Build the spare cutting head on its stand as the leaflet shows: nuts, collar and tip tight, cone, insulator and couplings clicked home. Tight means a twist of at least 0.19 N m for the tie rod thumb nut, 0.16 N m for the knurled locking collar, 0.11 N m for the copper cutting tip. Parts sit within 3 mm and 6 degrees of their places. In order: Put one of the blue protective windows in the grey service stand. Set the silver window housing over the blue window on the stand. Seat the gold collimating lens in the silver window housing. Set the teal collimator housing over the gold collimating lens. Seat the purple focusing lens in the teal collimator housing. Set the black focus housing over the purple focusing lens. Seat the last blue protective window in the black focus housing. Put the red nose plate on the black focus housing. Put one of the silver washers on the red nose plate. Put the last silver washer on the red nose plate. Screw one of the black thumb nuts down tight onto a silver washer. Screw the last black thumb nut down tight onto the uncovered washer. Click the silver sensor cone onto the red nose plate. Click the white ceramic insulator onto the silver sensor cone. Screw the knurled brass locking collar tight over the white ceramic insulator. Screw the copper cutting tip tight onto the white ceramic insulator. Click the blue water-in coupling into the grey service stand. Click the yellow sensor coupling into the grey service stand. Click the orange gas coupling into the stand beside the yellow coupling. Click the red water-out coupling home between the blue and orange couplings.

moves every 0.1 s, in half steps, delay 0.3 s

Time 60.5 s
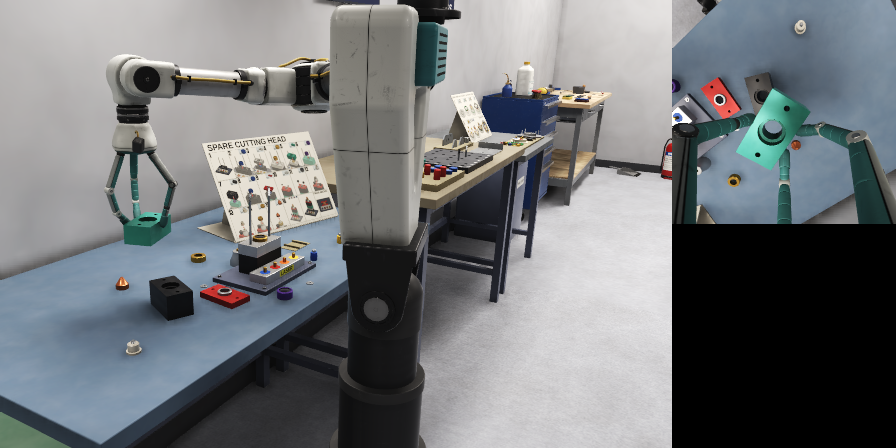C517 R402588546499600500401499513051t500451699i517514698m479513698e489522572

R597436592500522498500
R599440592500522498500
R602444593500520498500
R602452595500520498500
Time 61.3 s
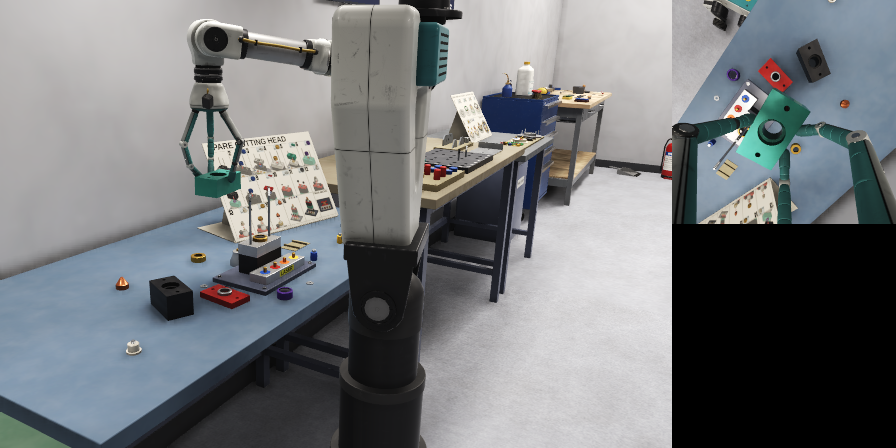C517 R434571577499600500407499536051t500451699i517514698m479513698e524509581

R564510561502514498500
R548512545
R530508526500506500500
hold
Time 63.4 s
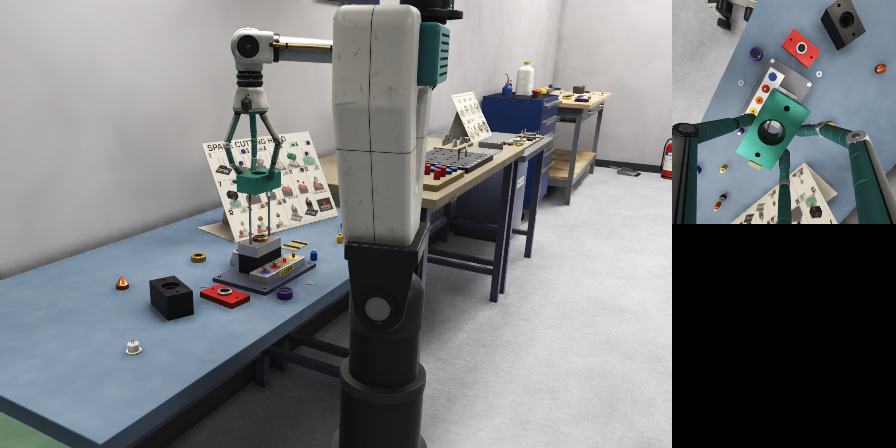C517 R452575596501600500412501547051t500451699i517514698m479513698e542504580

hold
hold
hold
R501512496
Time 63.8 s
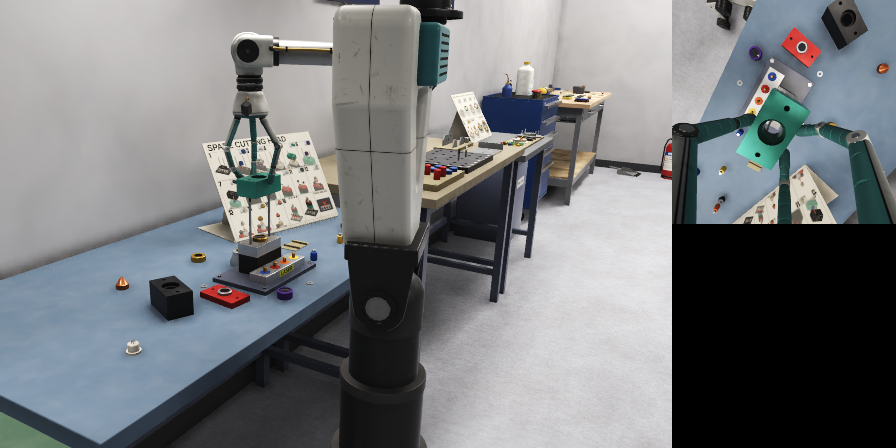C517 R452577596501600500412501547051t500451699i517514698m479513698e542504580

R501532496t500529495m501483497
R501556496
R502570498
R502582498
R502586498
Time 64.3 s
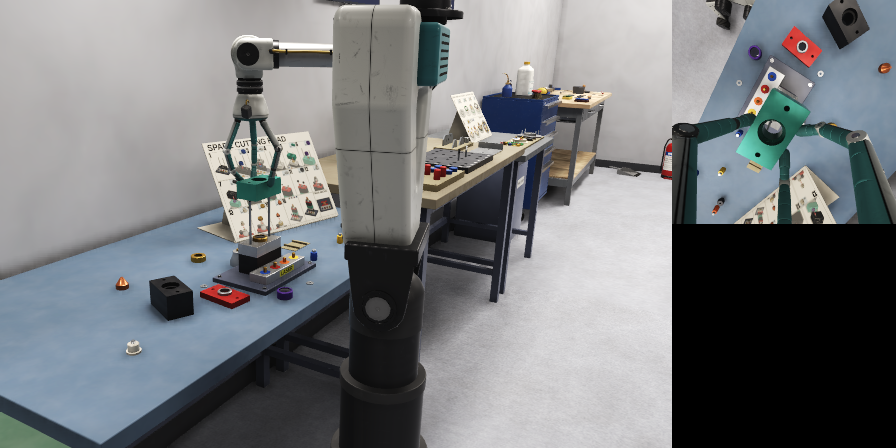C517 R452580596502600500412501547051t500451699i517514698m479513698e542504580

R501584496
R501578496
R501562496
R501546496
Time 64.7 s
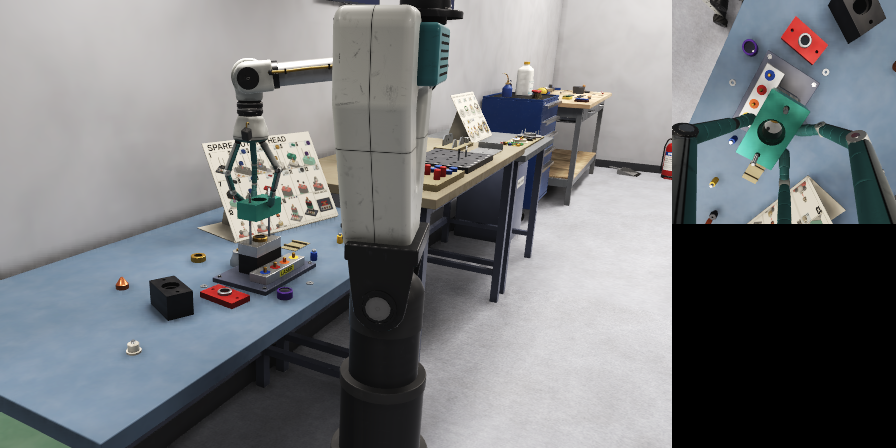C517 R452593597502600500412502547051t500450699i517513698m479513698e541506581

R501526496
hold
hold
hold
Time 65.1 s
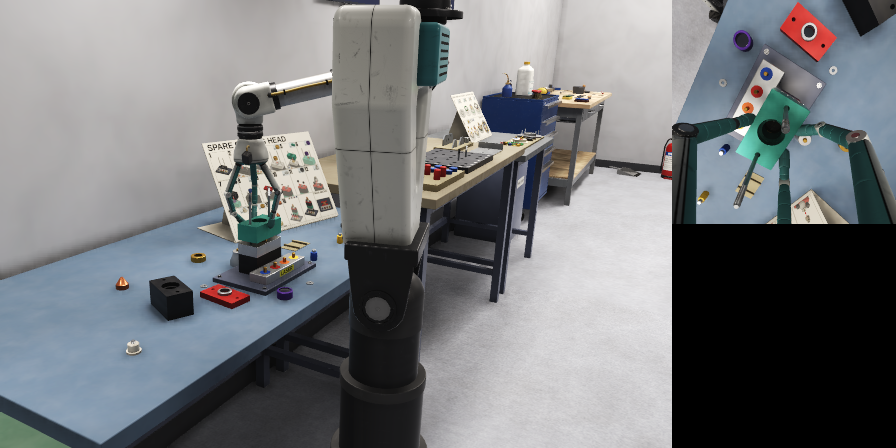C517 R452605596502600500412502547051t500450699i517513698m479513698e539509581

R502500498t500522497i495491498m501488498
Rt500508499i499495499m500496499
R502500498500500500500t500499500i501500500m499500500
Rt500499500i502500500m499500500
Rt500499500i503500500m498501500
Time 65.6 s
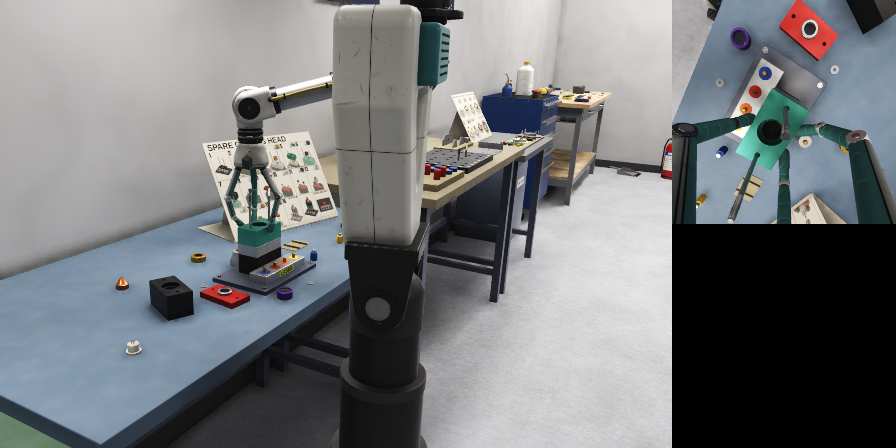C517 R452607596501600500412501547051t500450699i516513698m479513698e539509581

Rt500499500i503501500m497501500
Rt500495500i508503501m492504501
Rt500489500i522509501m480510501
Rt500486500i530513501m476513501
Rt500491501i523510501m482510501
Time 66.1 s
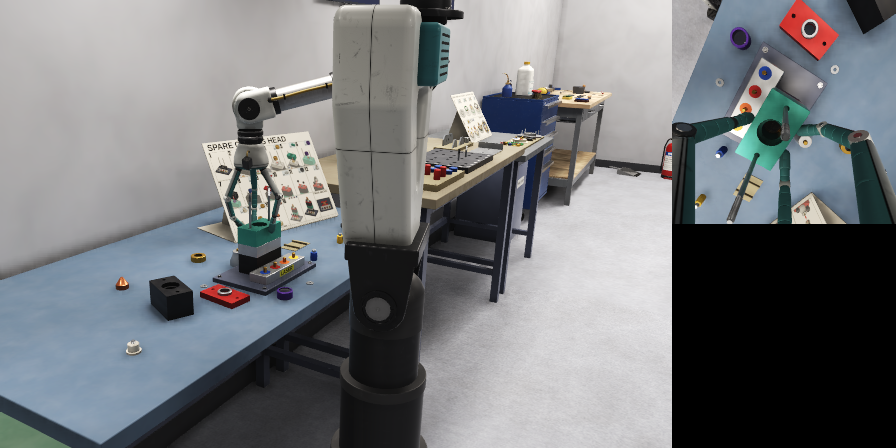C517 R452607596501600500412501547056t500447699i518515698m477515698e539509581

Rt500498501
Rt500503500i502501500m497501500
Rt500504500
Rt500504500
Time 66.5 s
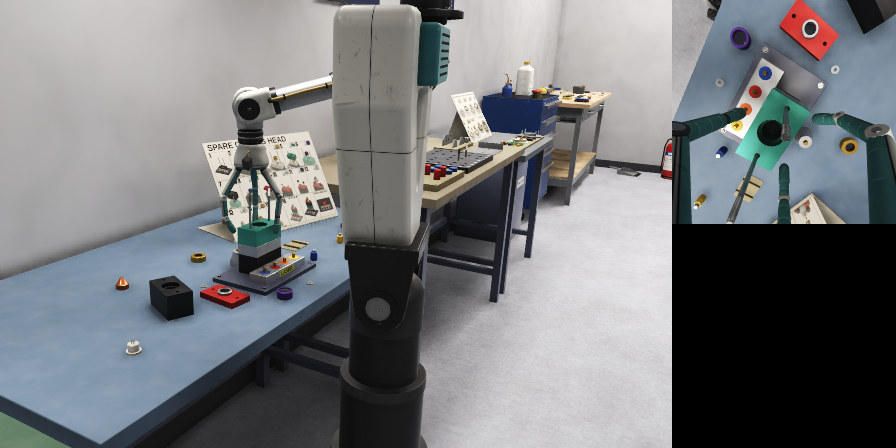C517 R452607596501600500412501547103t500433699i546527699m454527699e539509581

Rt500504500
Rt500505500
Rt500505500
hold
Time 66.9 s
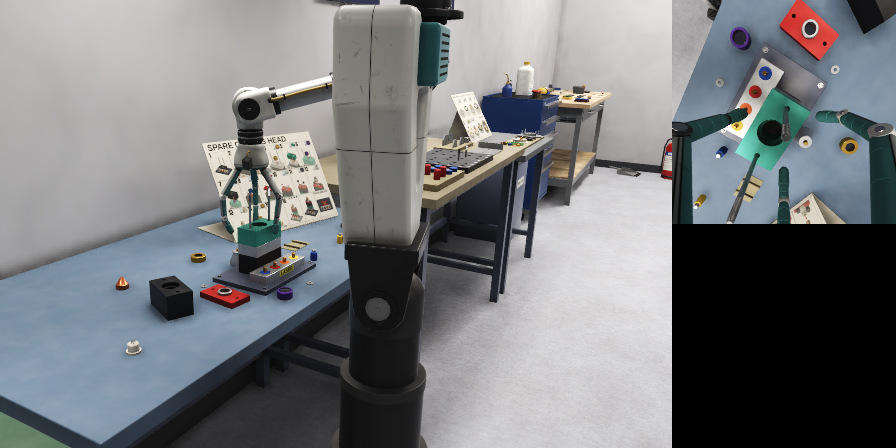C517 R452607596501600500412501547104t500437700i548528699m451528699e539509581

R501492496
R501472496
R502444498
R502408498
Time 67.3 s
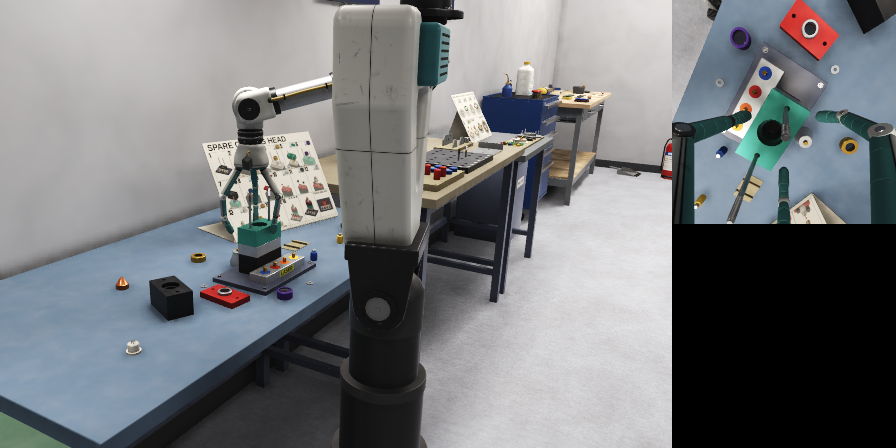C517 R452607596501600500412501547100t500443700i548528699m451528699e539509581

R502382498
R502370498
R501372496
R501386496
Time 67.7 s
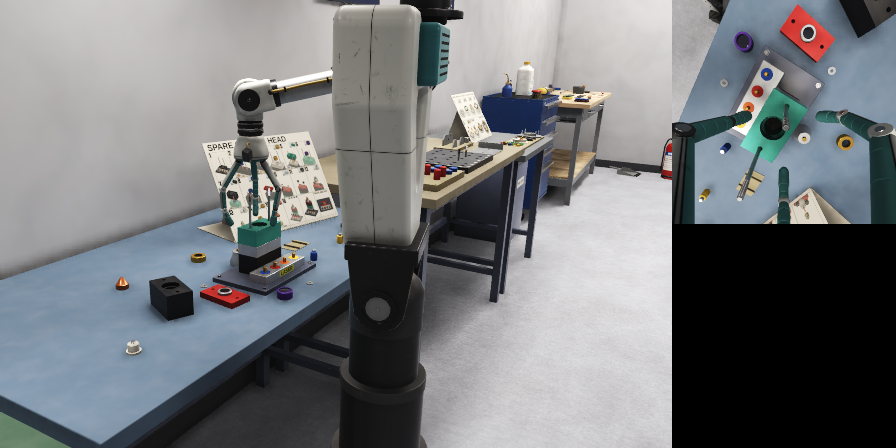C517 R452600596501600500412501547100t500443700i548528699m451528699e540507581

R502406498
R502438498
R502466498
hold
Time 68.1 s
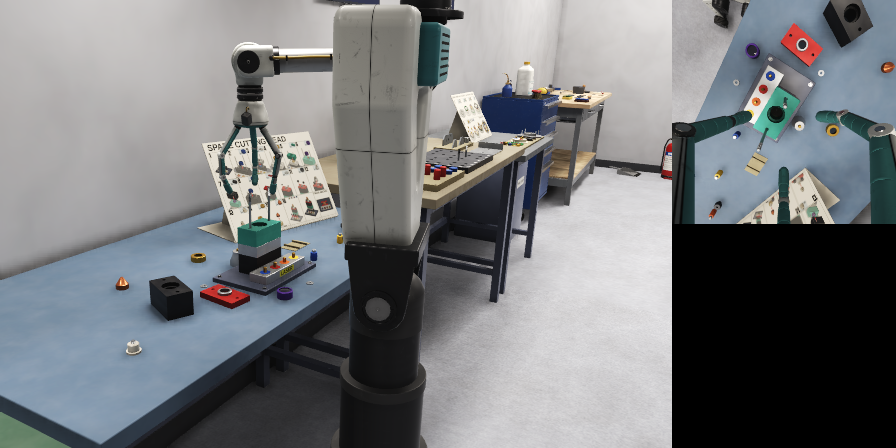C517 R452580596501600500412501547100t500443700i548528699m451528699e542504580

hold
hold
hold
B498497496
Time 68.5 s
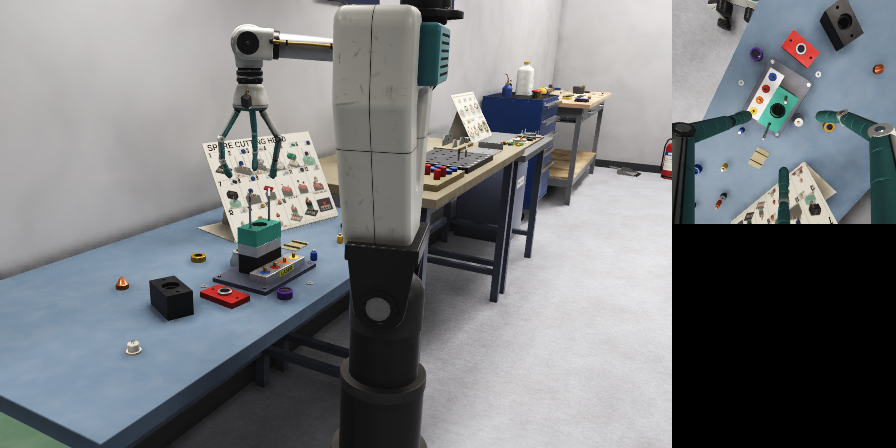C517 R452573596501600500412501547100t500443700i548528699m451528699e542504580

B492487486
B484474472
R511500506 B477462460
B472455451
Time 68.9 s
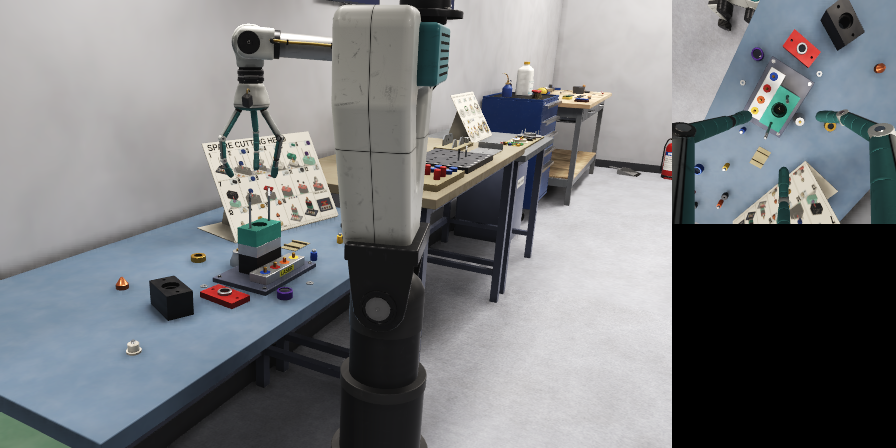C517 R454573597502600500412501548100t500443700i548528699m451528699e543504581

B470452448
B471455450
B475463456
B481473467
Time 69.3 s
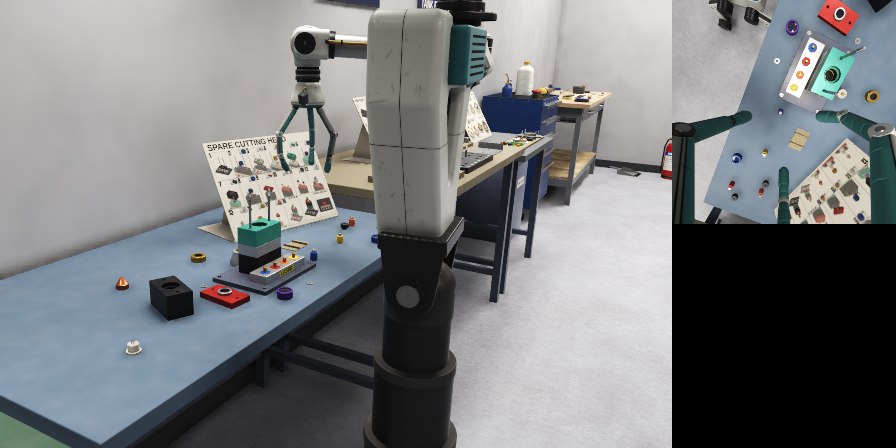C517 R490573618501600500419501559100t500443700i548528699m451528699e572504588

B490486481
hold
hold
hold
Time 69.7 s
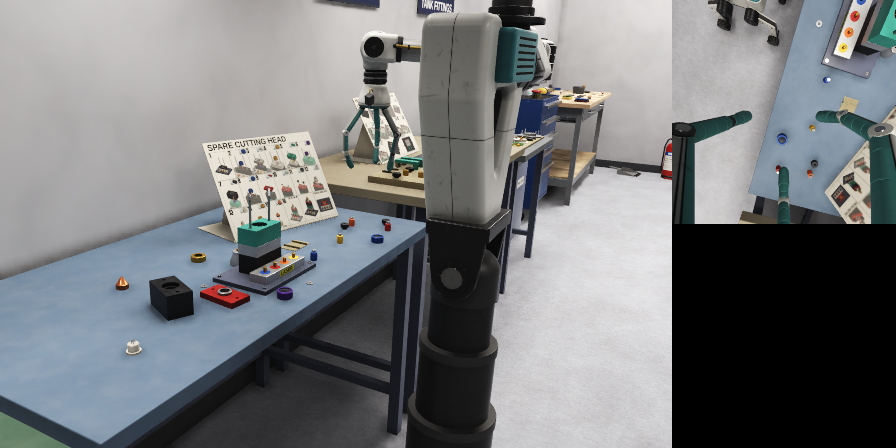C517 R527573633500600499427501568100t500443700i548528699m451528699e607504594

hold
hold
hold
hold
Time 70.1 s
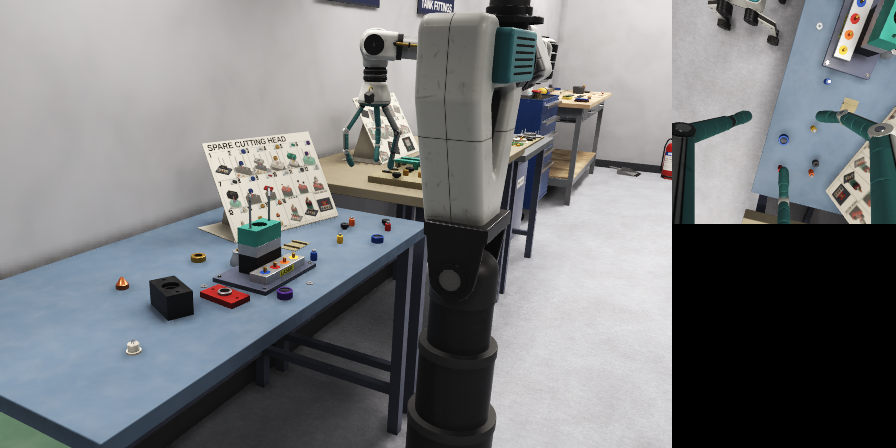C517 R525572630501600500427501568100t500443700i548528699m451528699e609504593

hold
hold
hold
hold
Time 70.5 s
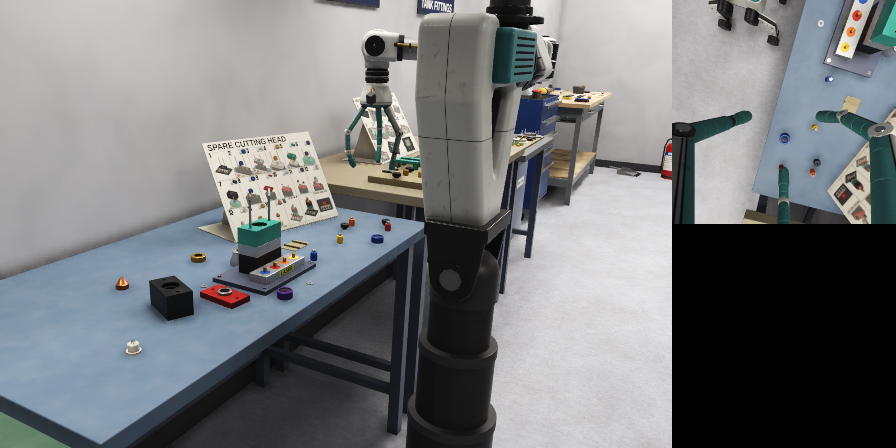C517 R526573632501600499427501568100t500443700i548528699m451528699e609504594

hold
hold
R489506481500498500500t500505500i495497500m505497500
R477518462t500511500i490494500m510494500
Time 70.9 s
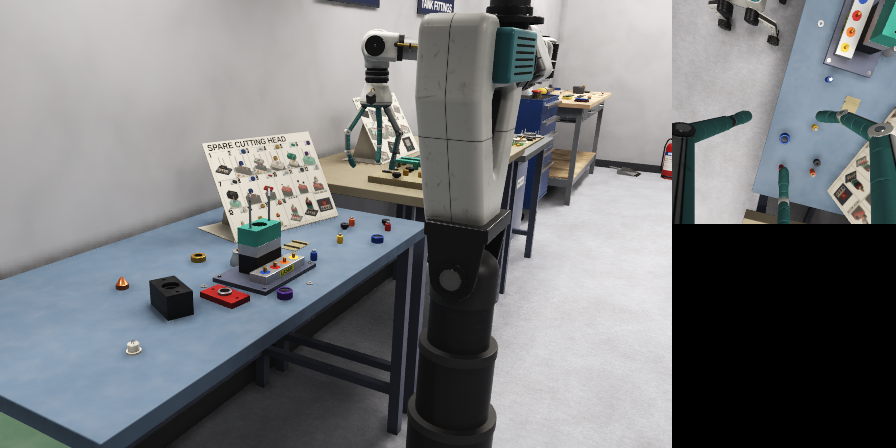C517 R526573632501600499427501568100t500443700i548528699m451528699e609504593

R460534439500494500500t500512500i489494500m511494500
R448544422500492500500t500512500i490494500m511494500
R438554409500492500500t500512500i490494500m511494500
R432558401501492502500t500512500i490494500m510494500
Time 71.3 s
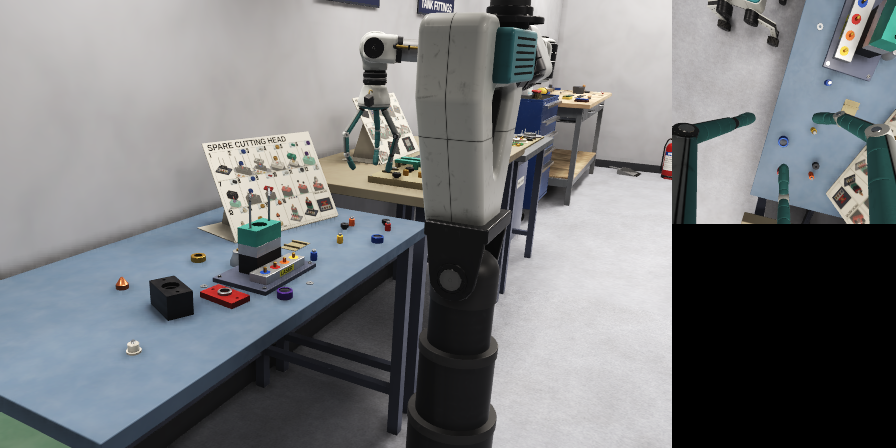C517 R524575629501600499426501568084t500451700i542524699m458524699e609504594

R431560397501492502500t500505499i493496499m506497499
R430560395501490502500t500501500i499500500m501500500
R430560395500490500500t500502500i499499500m501499500
R432562394500490500500t500510498i490494498m511494498
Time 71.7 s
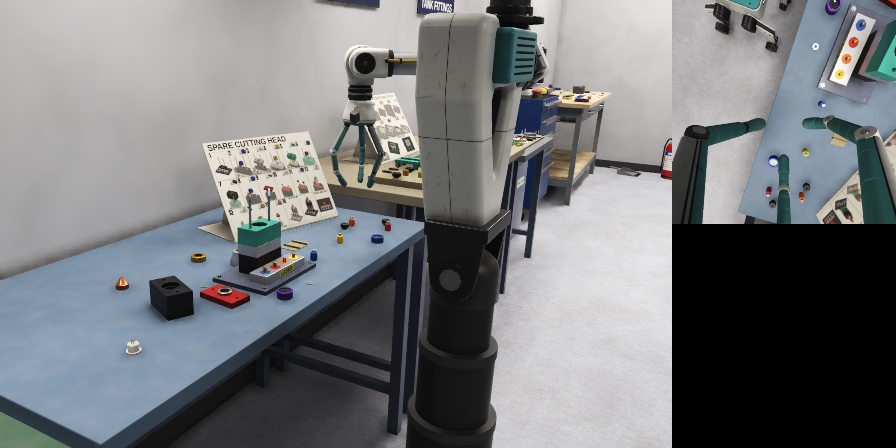C517 R514584615501600500423501564055t500466700i530517699m471517699e604508595

R430562395498490501500t500502500i499499500m501499500
R431560397499490503500t500504499i495497499m505497499e433548507
R431560397499490503500t500496502i505503502m495503502e430550505
R431560397501492502500t500498501e424554501
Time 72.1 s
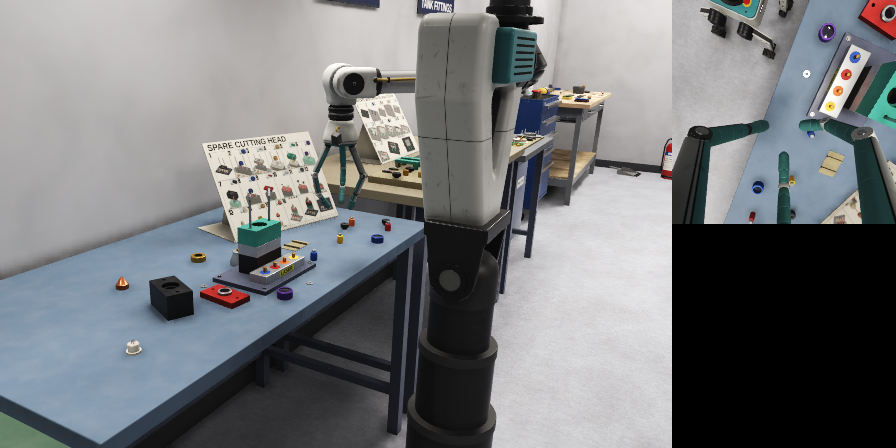C517 R503594599501600500420501560041t500472698i523513698m477513698e595515598

R431562397501492502500
R431564397501490502500t500499500
R434566400501490502500
R439568405501490502500
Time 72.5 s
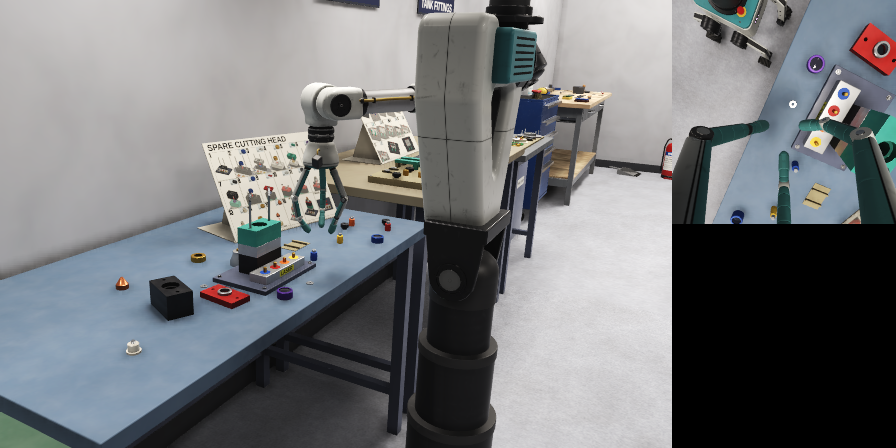C517 R492604582501600500417501556049t500469700i527515700m473515700e582524599

R446564417501492502500
R454560431
R466552447500494500500
R474544461
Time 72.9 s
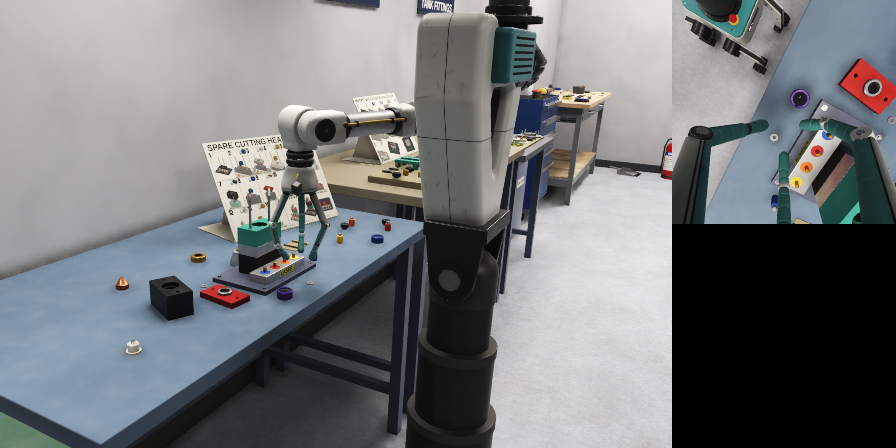C517 R481615567501600500414500551050t500469700i527516700m473516700e568535597

R485528476
hold
R499504494
hold
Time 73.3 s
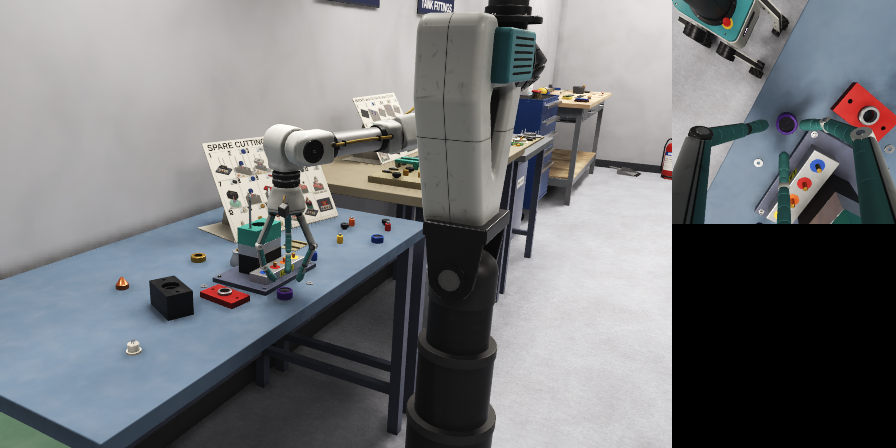C517 R475624559501600500413501549050t500469700i527516700m473516700e559542593

hold
hold
hold
hold
R500498500
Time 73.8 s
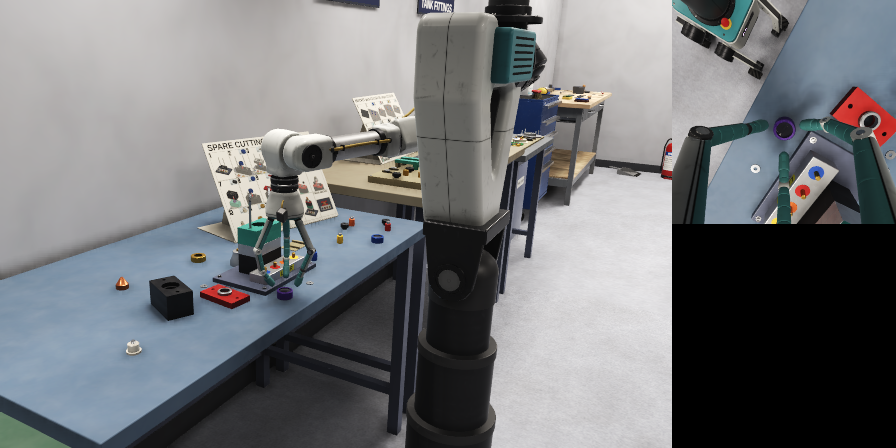C517 R474625558501600500413500548050t500469700i527516700m473516700e558544592

hold
hold
R502498499
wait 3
R499514498501500502500
R498528496e504504498
R500538496
R500536496
R501526497
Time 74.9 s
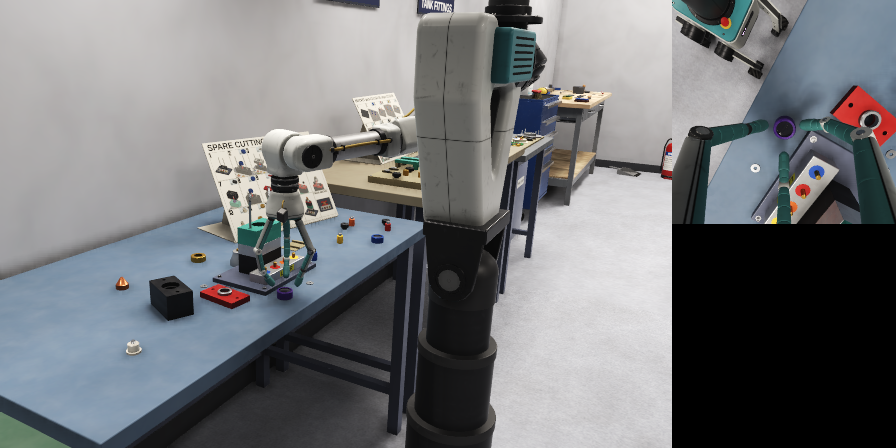C517 R474626558500600500413500549050t500469700i527516700m473516700e559544592

hold
hold
Rt500503500i497498500m503498500
Rt500506500i495497500m505497500
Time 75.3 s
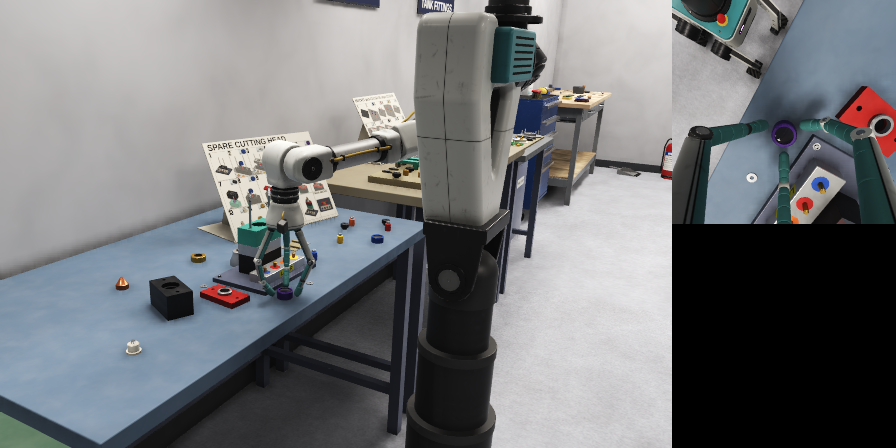C517 R474632558500600500413500549050t500469700i527516700m473516700e558546591

hold
Rt500506500i495497500m505497500
Rt500506500i495497500m505497500
Rt500506500i495497500m505497500
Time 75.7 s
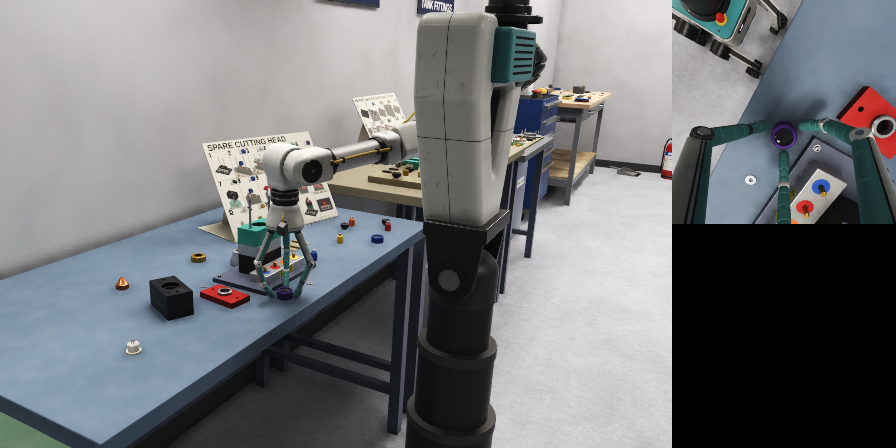C517 R474632558500600500413500548044t500472700i525514700m475514700e558546591

Rt500501500i499499500m501499500
Rt500506498i492496497m508496497
Rt500511496i486492495m514492495
Rt500515495i481489493m519489493
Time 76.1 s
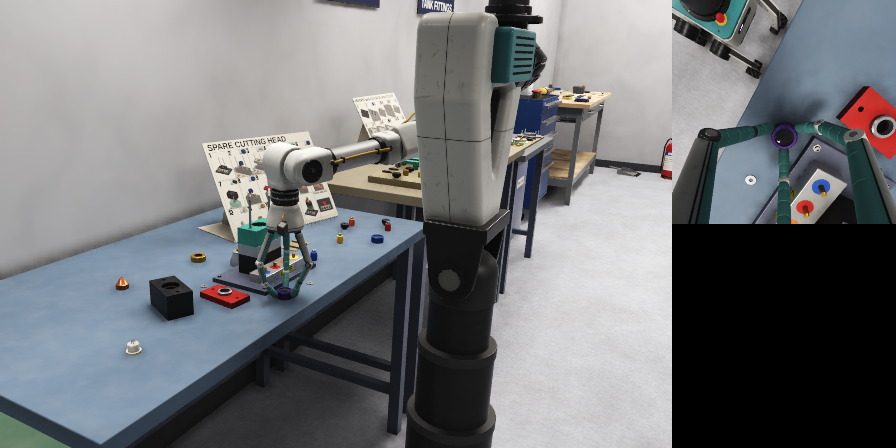C517 R474632558500600500413500549033t500478700i520512700m480512700e558546591

hold
Rt500513496
Rt500512496
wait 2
R499476498500496500500
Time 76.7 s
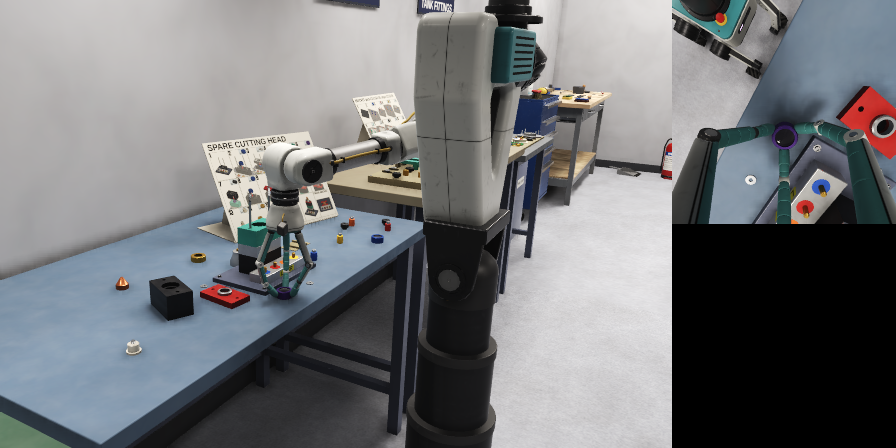C517 R474632558500600500413500549030t500480699i519511699m481511699e558546591

R501450502500490500500
R499420512500478500500
R499400518500466500500
R499388527500458500500
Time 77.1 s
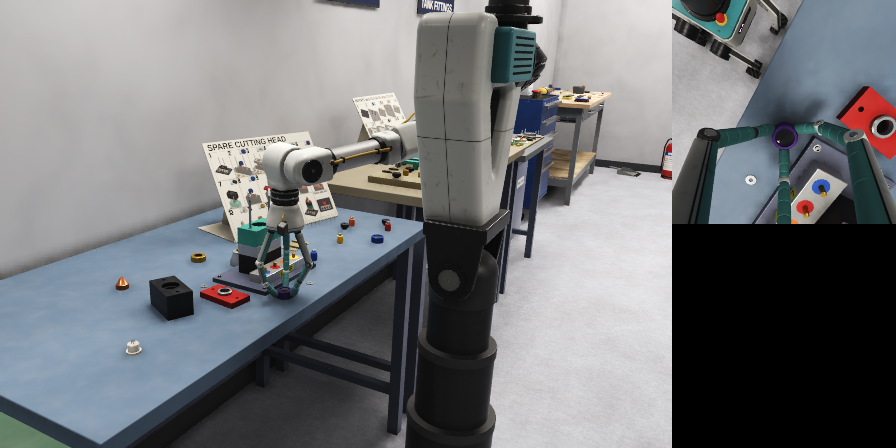C517 R474632558500600500412500548030t500480699i519511699m481511699e558546591

R496382530500454500500
R496380537499452498500
R494380540499452498500
R491382543499452498500
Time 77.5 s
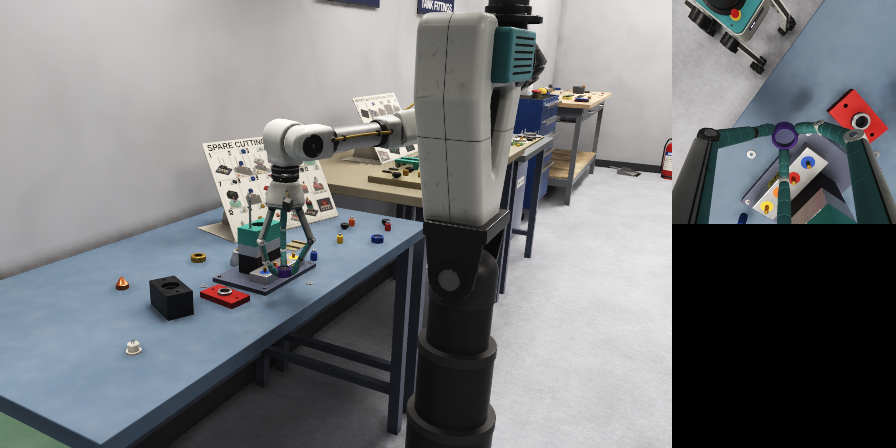C517 R474618561499600500406499534030t500480699i519511699m481511699e559539594

R487384545500452500500e498440516
R482388549502452499500
R477392556502452499500
R465404565500452500500
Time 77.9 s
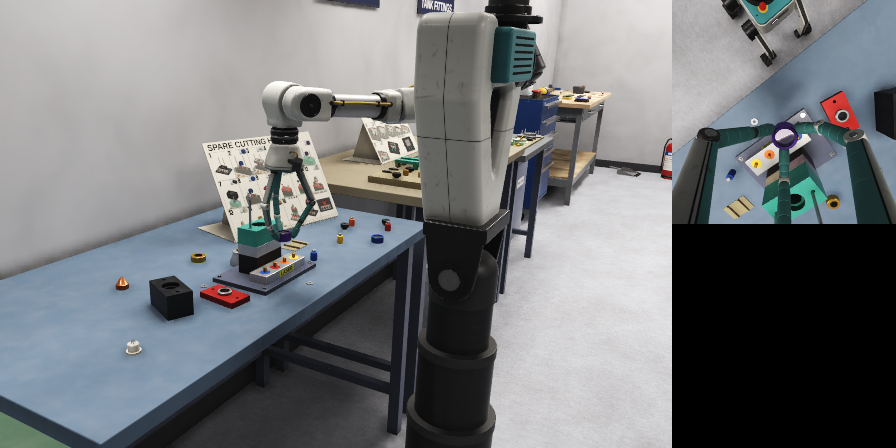C517 R473599568500600500400500508030t500480699i519511699m481511699e560530598

R455416572499452498500
R445440579499454498500
R438466577502456499500
R443496569502462499500
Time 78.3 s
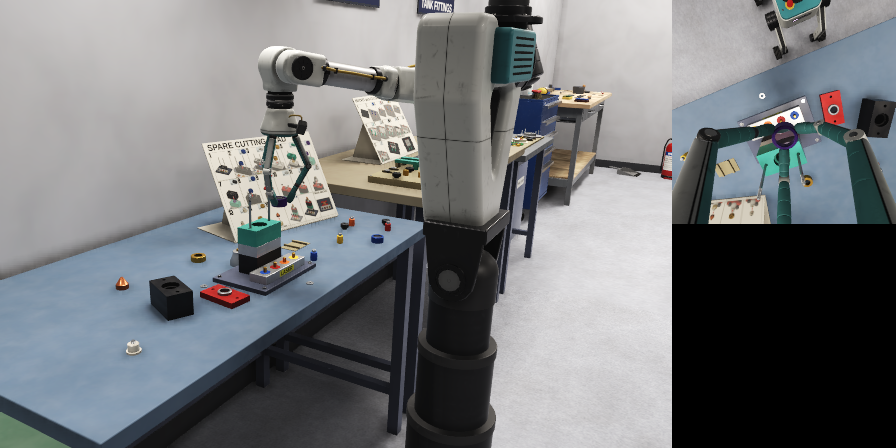C517 R469582577499600500402499481030t500480699i519511699m481511699e558521599

R455522552503468501500
R472550532
R487574515
R495588504e505530496
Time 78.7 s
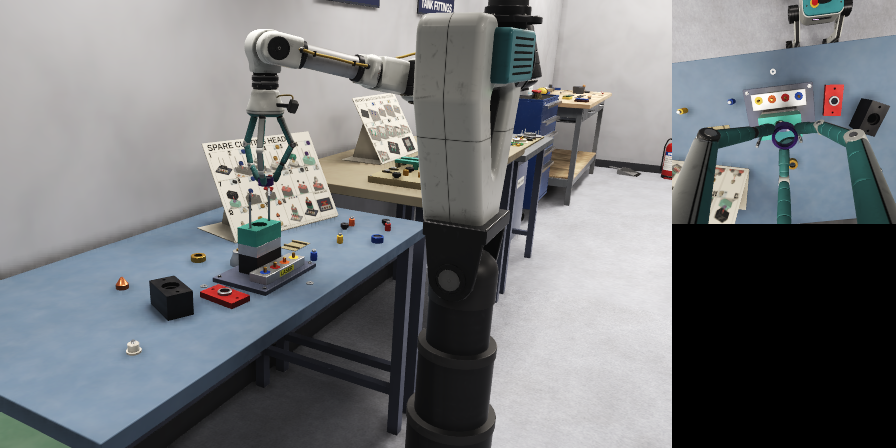C517 R460575590500600499410500457030t500480699i519511699m481511699e550518599

R499590498501498502500t500511497i481490493m519490493
R501578497
R501560497
R501536497
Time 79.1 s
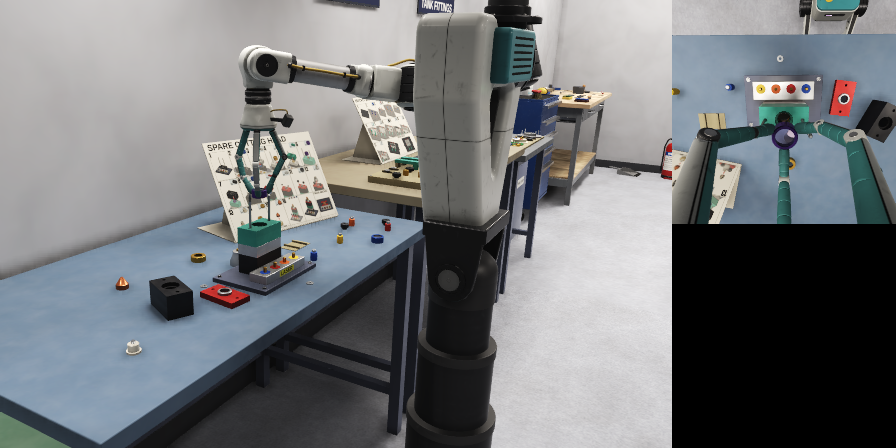C517 R456586594500600500414500450030t500480699i519511699m481511699e547522597

hold
R501504497
hold
hold
